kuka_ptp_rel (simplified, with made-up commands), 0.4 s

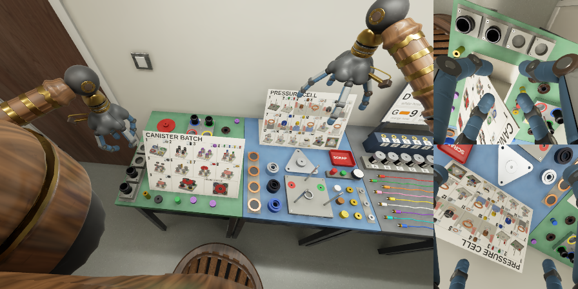R joints 35 74 -63 90 72 -115 -44, 750 -214 1236, 0 0 -100, 0 100 0, 195, tips 0 -110 179, 109 0 179, 0 109 179, -109 0 179. L joints 102 79 -95 130 78 -93 -75, 417 520 1105, 0 0 -100, 23 97 0, 58, tips 0 39 179, 39 0 179, 0 -39 179, -38 0 179. Torso joints 486. Base. Camera 105 25 1720, 54 18 -82, 31 -95 0

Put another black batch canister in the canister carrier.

R: PTP_REL {A1 -0.04, A2 0.01, A3 -0.03, A4 -0.17, A5 -0.03, A6 0.06, A7 -0.10}
L: PTP_REL {A1 4.44, A2 2.06, A3 -14.01, A4 -0.86, A5 -7.53, A6 12.10, A7 -4.71}
L: GRIP(58.4)
